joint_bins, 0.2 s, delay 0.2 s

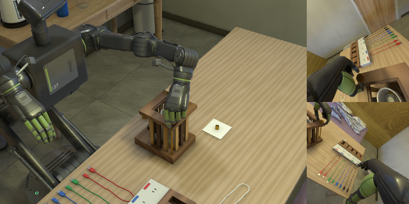R joints 7 115 30 117 -72 78 -142, 369 -327 306, 0 0 -100, 100 0 0, 96, tips 15 -12 123, 21 106 124, 4 106 125, -13 107 122, -28 104 102. L joints 99 6 -69 32 103 -83 -45, 627 23 211, 0 0 -100, -28 96 0, 20, tips 15 -22 124, 15 -71 125, 7 -44 74, -10 -40 66, -22 -39 59. Torso joints 258. Base. Camera 1195 -808 1128, -47 61 -64, 80 59 -3

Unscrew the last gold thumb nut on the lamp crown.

128 128 128 128 128 128 128 255 128 128 128 128 128 128 128 128 128 128 128 128 128 128 128 128 128 128 128 128 128 128 42 128 126 128 128 131 128 128 128 128 128 128 128 128 128 128 128 128 128 128
